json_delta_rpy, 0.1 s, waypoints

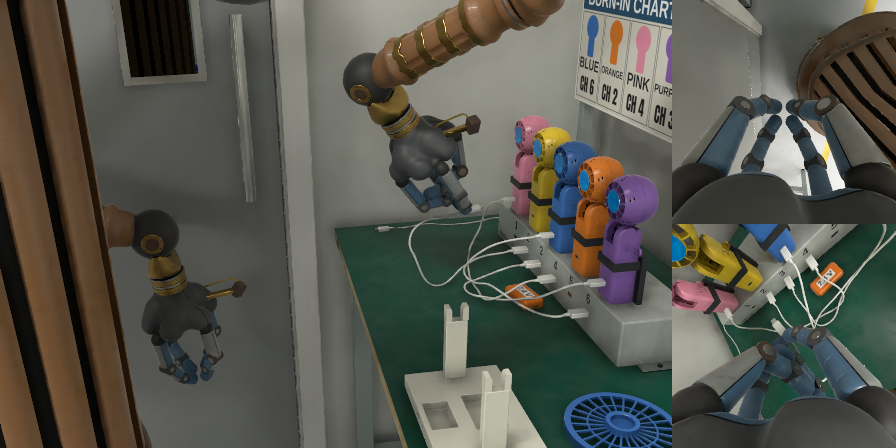R 633 57 949, 55 -20 -81, -76 29 -59, 0, tips 0 35 115, 9 2 178, -1 -7 140, -7 2 176. L 205 281 670, 16 0 -99, 34 -94 6, 16, tips 0 18 179, 18 0 178, 0 -18 179, -17 0 178. Base. Camera -193 -755 1386, 52 76 -38, 81 -58 -4

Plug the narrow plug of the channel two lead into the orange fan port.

{"right": {"position": {"x": -5.1, "y": -21.4, "z": -0.5}, "rotation": {"roll": -0.5, "pitch": -0.1, "yaw": 1.2}, "thumb": {"thumb_x": 0.0, "thumb_y": -1.1, "thumb_z": 6.8}, "index": {"index_x": -9.6, "index_y": 0.7, "index_z": -5.5}, "middle": {"middle_x": 0.1, "middle_y": -5.6, "middle_z": -9.1}, "ring": {"ring_x": 8.3, "ring_y": -0.8, "ring_z": -5.3}}, "left": {"position": {"x": 0.5, "y": -0.6, "z": 0.0}, "thumb": {"thumb_x": 0.0, "thumb_y": -0.1, "thumb_z": -0.1}, "index": {"index_x": 0.3, "index_y": 0.0, "index_z": 0.2}, "middle": {"middle_x": 0.0, "middle_y": 0.2, "middle_z": -0.3}, "ring": {"ring_x": -0.3, "ring_y": 0.0, "ring_z": 0.1}}, "base": {"forward": 0.2, "left": -0.1, "turn_left": 0.0}}
